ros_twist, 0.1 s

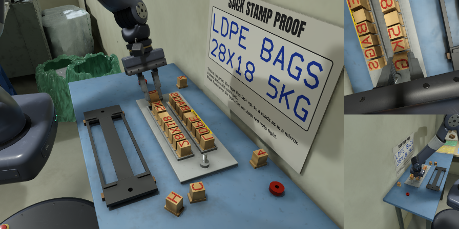R 451 96 62, 17 -31 -93, -97 -21 -11, 25. Camera 387 -552 460, 15 80 -59, 98 -18 -1

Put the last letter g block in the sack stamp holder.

twist: {linear: {x: -0.005, y: 0.001, z: -0.033}, angular: {x: 0.00, y: 0.00, z: 0.00}}
gripper: {position: 0.014}
